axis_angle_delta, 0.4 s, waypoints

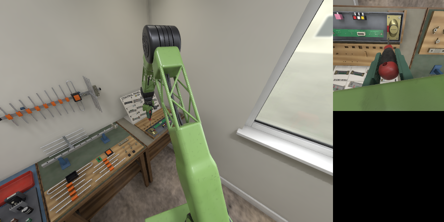R 829 92 159, 0 0 -100, -76 65 0, 32. Base. Camera 25 170 760, 79 -23 -56, -28 -96 0

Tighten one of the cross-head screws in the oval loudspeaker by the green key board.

position: 0.0 0.1 0.3; rotation: -0.26 0.10 0.96 1.6; gripper: 0.1
base: 0.0 0.0 0.0
